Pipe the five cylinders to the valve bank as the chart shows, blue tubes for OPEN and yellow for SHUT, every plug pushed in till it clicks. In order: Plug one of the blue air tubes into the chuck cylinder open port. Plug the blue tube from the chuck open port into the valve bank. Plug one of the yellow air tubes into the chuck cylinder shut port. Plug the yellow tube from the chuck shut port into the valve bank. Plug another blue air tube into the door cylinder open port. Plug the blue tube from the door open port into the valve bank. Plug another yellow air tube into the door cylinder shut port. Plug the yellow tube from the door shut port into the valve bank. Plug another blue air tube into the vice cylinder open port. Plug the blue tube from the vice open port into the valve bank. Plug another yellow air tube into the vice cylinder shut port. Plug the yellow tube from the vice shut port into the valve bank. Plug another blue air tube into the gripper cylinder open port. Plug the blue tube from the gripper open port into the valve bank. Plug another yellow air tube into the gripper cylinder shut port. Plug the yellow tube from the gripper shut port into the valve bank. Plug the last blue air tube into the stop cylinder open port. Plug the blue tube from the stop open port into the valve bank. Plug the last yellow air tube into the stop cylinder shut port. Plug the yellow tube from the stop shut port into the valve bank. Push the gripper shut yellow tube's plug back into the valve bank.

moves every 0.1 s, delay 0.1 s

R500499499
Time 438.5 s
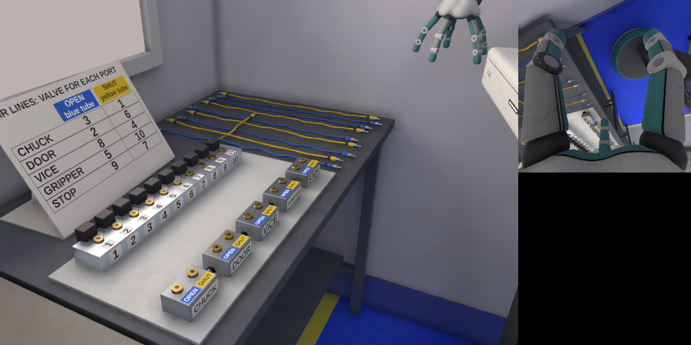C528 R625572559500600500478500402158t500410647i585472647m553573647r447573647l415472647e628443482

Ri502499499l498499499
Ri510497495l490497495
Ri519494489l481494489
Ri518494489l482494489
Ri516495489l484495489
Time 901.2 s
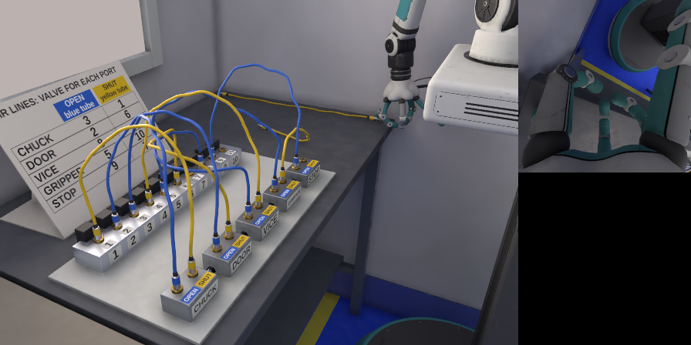C528 R608638585511598487425500434021t500481632i612463629m511515632r489515633l387463629e608482553

R492500482
R492498483
R493491486
R494485492
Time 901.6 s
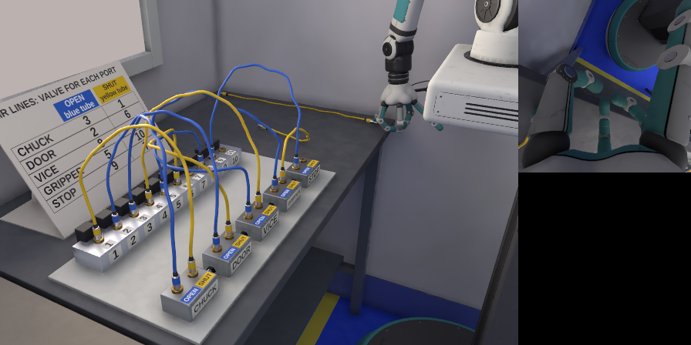C528 R604638578512598487425500434021t500481632i612463629m511515632r489515633l387463629e605481552

R490482505501497502500
R483483518503494503500
R474489533505491504500
R468496543505488506500
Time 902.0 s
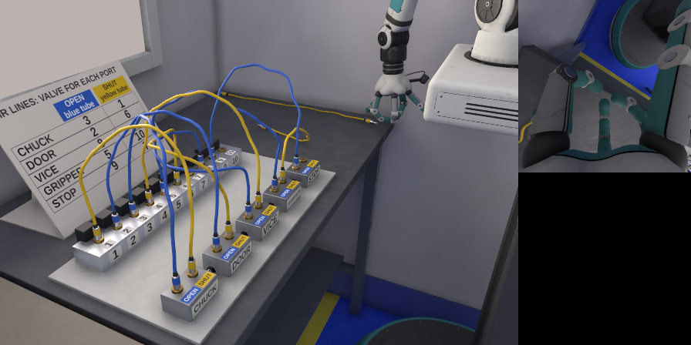C528 R598631583509599491430500429021t500481632i612463629m511515632r489515633l387463629e603476548

R465498547505487507500
R467498544505488507500
R480498526504493505500
R494499508
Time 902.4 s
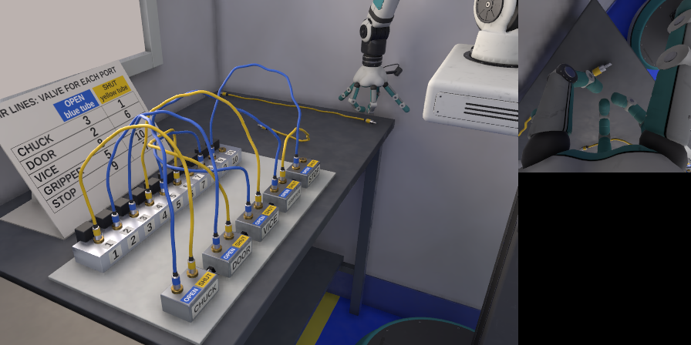C528 R583630602501600499443500418021t500481632i612463629m511515632r489515633l387463629e599481550

hold
R501499498
hold
hold
R501509504500506500500
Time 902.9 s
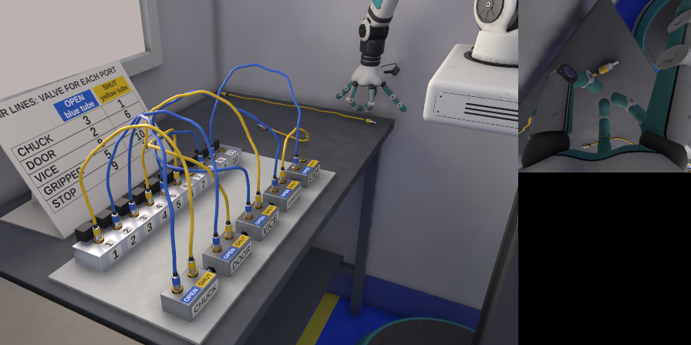C528 R583630603500600500444500417021t500481632i612463629m511515632r489515633l387463629e598481551

R501520509500512500500
R501522510500513500500
R501519508500512500500
R501513504500507500500
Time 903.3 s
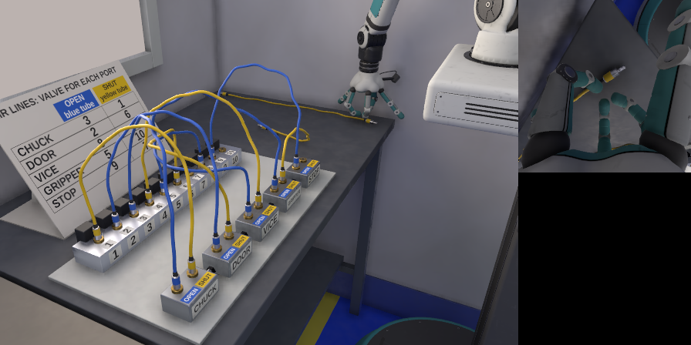C528 R583637607500600499433500426021t500481632i612463629m511515632r489515633l387463629e598488555

R501508501501503500500
R501506499
R500505499
R500503499
